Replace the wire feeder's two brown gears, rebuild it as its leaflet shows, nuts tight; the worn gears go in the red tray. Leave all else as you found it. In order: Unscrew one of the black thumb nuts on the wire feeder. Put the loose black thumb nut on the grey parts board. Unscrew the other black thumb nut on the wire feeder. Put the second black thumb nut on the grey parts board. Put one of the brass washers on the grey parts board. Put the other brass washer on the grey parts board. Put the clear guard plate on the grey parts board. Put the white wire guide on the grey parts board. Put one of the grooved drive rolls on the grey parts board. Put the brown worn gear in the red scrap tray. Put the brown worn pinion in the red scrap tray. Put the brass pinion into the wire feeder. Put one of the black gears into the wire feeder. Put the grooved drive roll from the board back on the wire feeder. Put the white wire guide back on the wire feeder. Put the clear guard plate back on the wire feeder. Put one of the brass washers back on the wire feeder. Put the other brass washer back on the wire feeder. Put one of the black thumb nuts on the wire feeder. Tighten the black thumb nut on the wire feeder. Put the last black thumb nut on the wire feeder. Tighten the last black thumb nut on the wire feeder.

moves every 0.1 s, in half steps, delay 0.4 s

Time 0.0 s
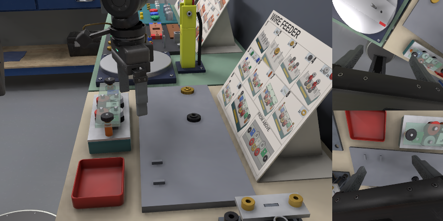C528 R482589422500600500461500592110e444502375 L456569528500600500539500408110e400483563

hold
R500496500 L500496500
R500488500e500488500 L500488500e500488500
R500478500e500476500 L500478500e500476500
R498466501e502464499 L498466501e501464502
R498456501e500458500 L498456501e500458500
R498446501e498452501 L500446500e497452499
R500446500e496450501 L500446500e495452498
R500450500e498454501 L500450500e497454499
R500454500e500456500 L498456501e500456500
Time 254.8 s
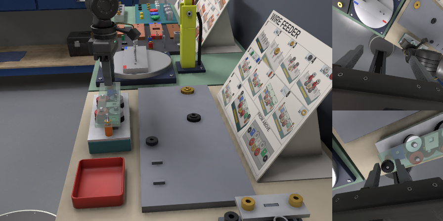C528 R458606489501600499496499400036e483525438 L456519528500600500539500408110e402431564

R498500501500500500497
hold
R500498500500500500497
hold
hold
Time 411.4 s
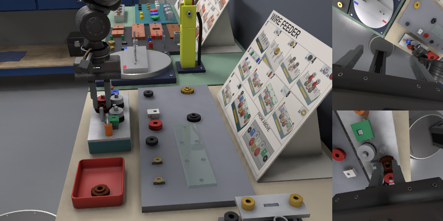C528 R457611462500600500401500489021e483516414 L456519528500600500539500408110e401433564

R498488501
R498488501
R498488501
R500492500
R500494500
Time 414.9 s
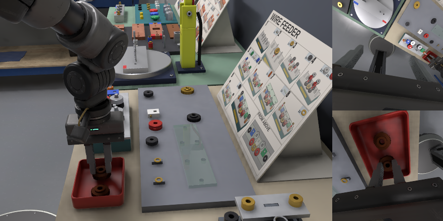C528 R464623408500600500401500488021e453514361 L456519528500600500539500408110e401433564

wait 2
R498500501
R498502501
R500504500
R500504500
R500504500
hold
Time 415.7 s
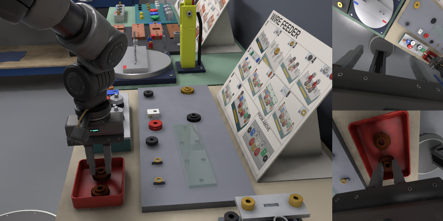C528 R464623408500600500401500488021e453514361 L456519528500600500539500408110e401433564

R498502501
R498504501
hold
R500504500
R500500500
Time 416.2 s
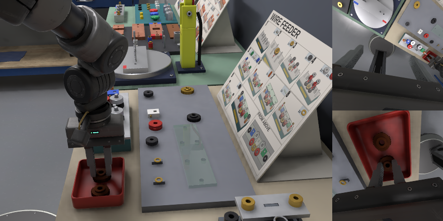C528 R464624408500600500401500488021e453515362 L456519528500600500539500408110e401433564

hold
hold
hold
hold
hold
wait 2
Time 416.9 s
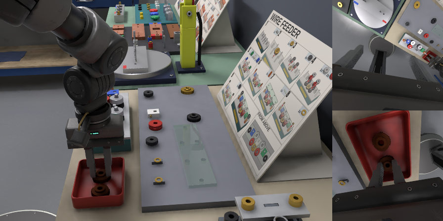C528 R464625408500600500401500488021e453515362 L456519528500600500539500408110e401433564

hold
hold
hold
R500500500500500500514
R500500500500500500511
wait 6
R500486500
R501472502
R512450509
R524436519
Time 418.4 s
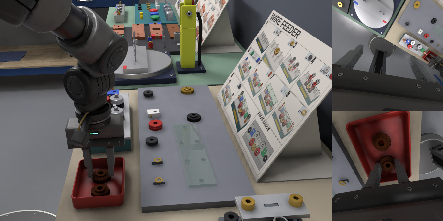C528 R464625408500600500401500488032e453515362 L456519528500600500539500408110e401433564

R539430531
R549434542
R556446555
R556458563
R555472572e562480567
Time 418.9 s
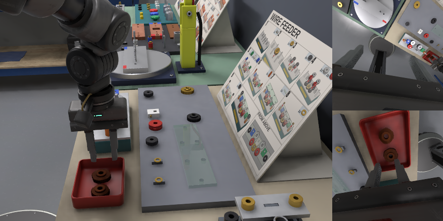C528 R468612411500600500401500488032e453511361 L456519528500600500539500408110e401433564

R553480579
R548486583
R545492584
R539500586
R536504589
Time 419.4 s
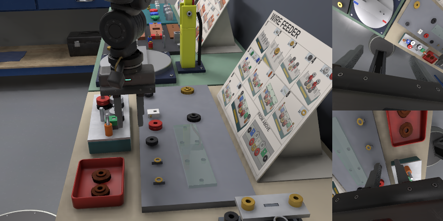C528 R482602427500600500401500488032e467506376 L456519528500600500539500408110e401433563

R532508590
R531510593
R530510591
R530508591e524504591
R530510591
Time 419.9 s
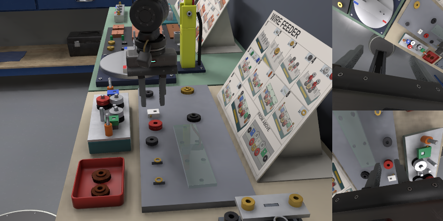C528 R493602450500600500401500488032e479506397 L456519528500600500539500408110e401433563

R530510591
R530510591
R533510592
R533510592
R532510589
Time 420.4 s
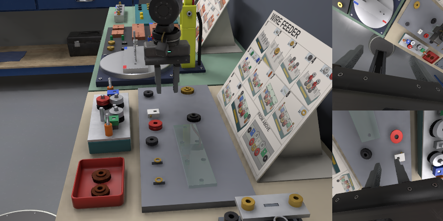C528 R501605473499600500401499488032e485509421 L456519528500600500539500408110e401433564

R532510589
R529514587
R527528582
R522540568
R514542540
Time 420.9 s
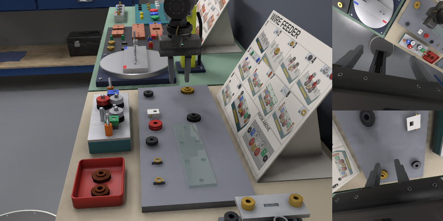C528 R509608496499600500401499488032e484513447 L456519528500600500539500408110e401433564

R505534513
R502520499
hold
hold
hold
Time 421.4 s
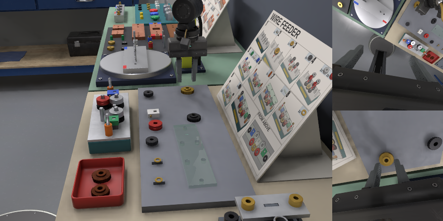C528 R514616510499600500401499488032e478521468 L456519528500600500539500408110e401433564

hold
hold
hold
hold
hold
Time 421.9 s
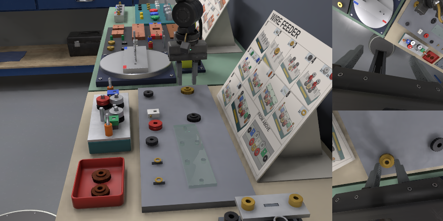C528 R514617510500600500401500488032e478521468 L456519528500600500539500408110e401433564

hold
R500500500500498500503
R500504500500498500496
R502508499
R501510502
R503510501500500500496
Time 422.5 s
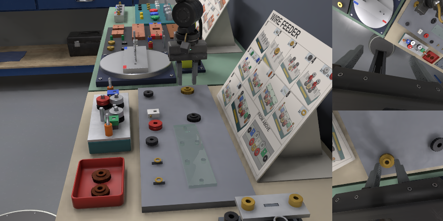C528 R514617510500600500401500488032e478521468 L456519528500600500539500408110e401433564

R501512502
R501510502
R498506501
R500502500500500500496
hold
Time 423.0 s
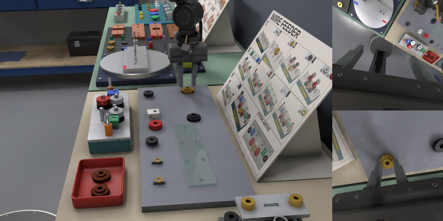C528 R514619510500600500401500488028e476523470 L456519528500600500539500408110e401433564

hold
hold
hold
hold
hold
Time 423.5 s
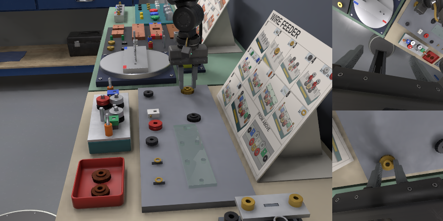C528 R514621510500600500401500488027e476524470 L456519528500600500539500408110e401433564

R500500500
R500502500
hold
R500504500
hold
R500504500
hold
R499504498
R499504498
